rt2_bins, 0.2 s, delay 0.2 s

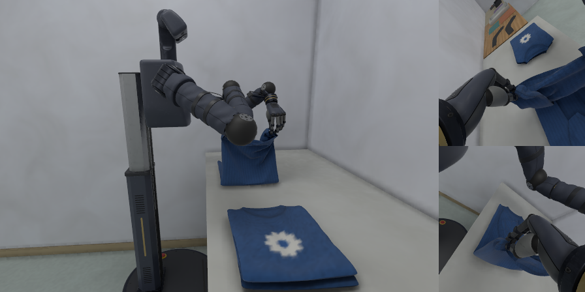R 305 -37 261, 0 0 -100, 14 99 0, 0, tips 15 35 124, 22 50 126, 5 51 127, -12 47 122, -27 49 109. L 518 -44 262, 0 0 -100, -6 100 0, 0, tips 16 -43 125, 22 -56 127, 1 -51 126, -13 -47 122, -28 -49 109. Base. Camera 148 -1088 447, 11 97 -23, 99 -11 -2

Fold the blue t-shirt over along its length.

0 128 127 129 128 128 125 255 128 128 128 128 128 128 128 128 128 128 128 128 128 128 128 127 125 128 128 128 127 255 128 128 128 128 128 128 128 128 128 128 128 128 128 128 128 128 128 128
